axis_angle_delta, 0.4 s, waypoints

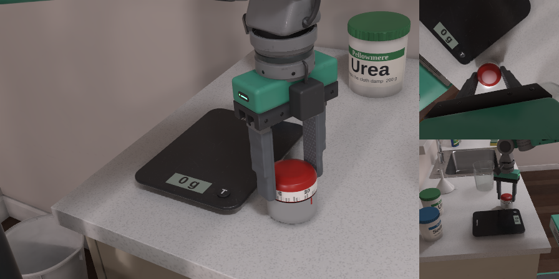R 196 412 961, 0 0 -100, 41 91 0, 61. Camera 453 -80 1359, -51 68 -52, 83 54 -11

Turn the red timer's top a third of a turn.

position: 0.0 0.0 -0.1; rotation: 0.00 0.01 -1.00 25.4; gripper: 5.7
